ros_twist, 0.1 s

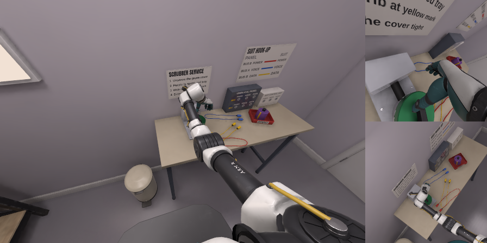R 663 -325 136, -1 1 -100, 49 -87 -1, 96, tips 18 -15 122, 21 99 126, 4 99 126, -13 99 121, -28 99 105. Base. Camera 78 -25 659, 69 -19 -70, -27 -96 0

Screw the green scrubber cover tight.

twist: {linear: {x: -0.069, y: -0.073, z: -0.005}, angular: {x: 0.00, y: 0.00, z: 0.00}}
gripper: {position: 0.096}
thumb: {thumb_x: 0.000, thumb_y: 0.000, thumb_z: 0.000}
index: {index_x: 0.004, index_y: 0.014, index_z: 0.000}
middle: {middle_x: 0.000, middle_y: 0.014, middle_z: 0.000}
ring: {ring_x: 0.005, ring_y: 0.016, ring_z: 0.000}
little: {little_x: 0.002, little_y: 0.017, little_z: -0.008}
cmd_vel: {linear: {x: 0.000, y: 0.000}, angular: {z: 0.00}}
